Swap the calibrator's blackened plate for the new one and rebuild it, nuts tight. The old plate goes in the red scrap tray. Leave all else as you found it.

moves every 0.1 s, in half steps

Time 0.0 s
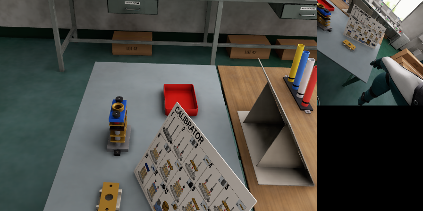C535 R398654380500600500600500503096t515488623i521606624m504606625r487607622l472604602e350660328

R499496504
R497492503
R497480503e491480495
R497462503e487464496
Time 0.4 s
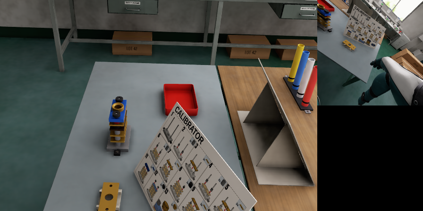C535 R398652379500600500600500503096t515488623i521606624m504606625r487607622l472604602e350660328

R497446503501500498500e484450498
R497440503e492448500
R498440501e494450500
R499444502e492452500
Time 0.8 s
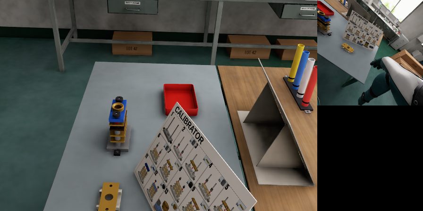C535 R397641379501600501600499503096t515488623i521606624m504606625r487607622l472604602e350650329

R499448502e488452499
R499450504e488452499
R499450504e488452499
R499452504e488452499
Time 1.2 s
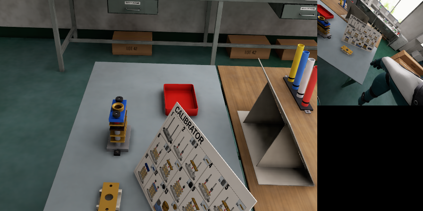C535 R397631379501600501600499503096t515488623i521606624m504606625r487607622l472604602e349641330

R499452504e488452497
R501456502e487454496
R501466502e481460493
Re482476491
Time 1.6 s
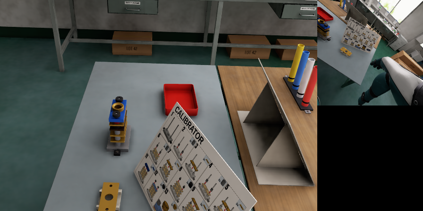C535 R398625379501600501600499503096t515488623i521606624m504606625r487607622l472604602e348633331

hold
hold
hold
hold
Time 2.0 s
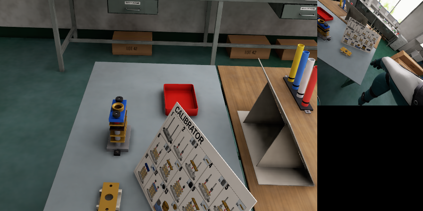C535 R398625379500600501600500503096t515488623i521606624m504606625r487607622l472604602e347632331

hold
B500501500
B502506500
B505512500
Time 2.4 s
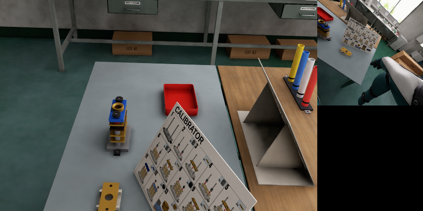C535 R398624380501600501600499503096t515488623i521606624m504606625r487607622l472604602e347632332

B508520500
B510527500
B513534499
B515540499
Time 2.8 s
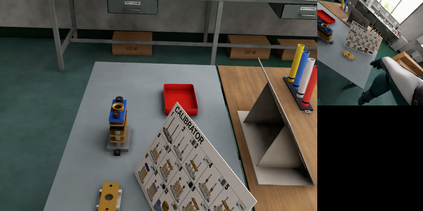C535 R402624393501600501600499503096t515488623i521606624m504606625r487607622l472604602e352633343

B517546500
B519551500
B521555499
B522559499
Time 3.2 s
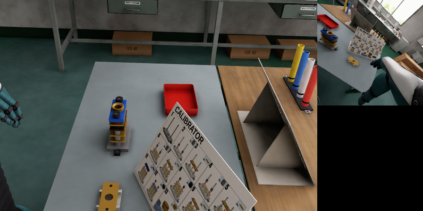C535 R408624412501600501600499503096t515488623i521606624m504606625r487607622l472604602e359633364

B523563500
B525566500
B525566499
B526569499
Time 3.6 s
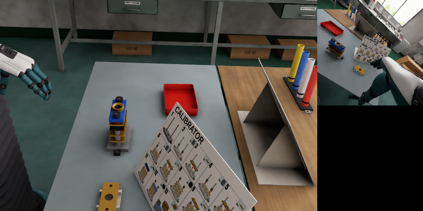C535 R419624443501600500600499503096t515488623i521606624m504606625r487607622l472604602e368632392

B526568500
B526569500
B525567499
B525567499
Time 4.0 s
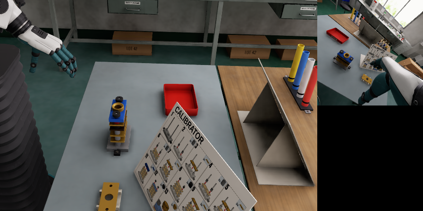C535 R429624472500600501600500503096t515488623i521606624m504606625r487607622l472604602e377632420

B524563499
B522560500
B521556500
B520551499
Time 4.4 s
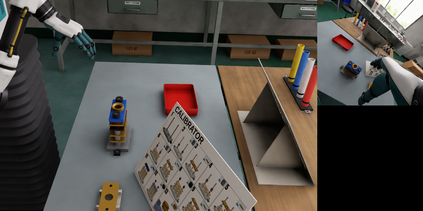C535 R438624498500600500600500503096t515488623i521606624m504606625r487607622l472604602e386632446

B517545499
B515541500
B513534500
B511528500
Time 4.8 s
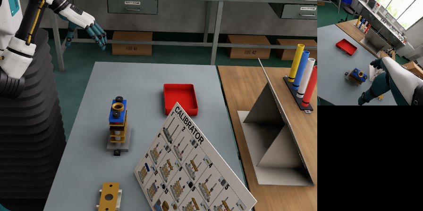C535 R444624514500600500600500502096t515488623i521606624m504606625r487607622l472604602e392632463

B508522500
B505514500
B502507500
hold
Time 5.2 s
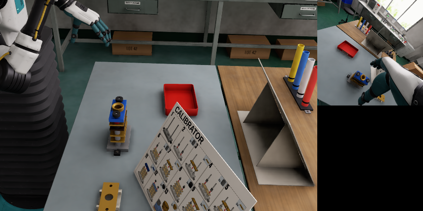C535 R446624519500600500600500502096t515488623i521606624m504606625r487607622l472604602e394632470

hold
hold
hold
hold
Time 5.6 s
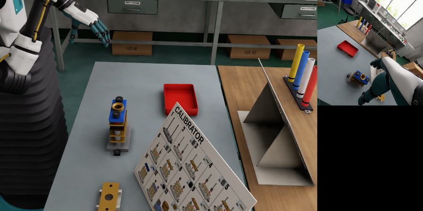C535 R445624519500600501600499502096t515488623i521606624m504606625r487607622l472604602e394632471

hold
hold
hold
hold
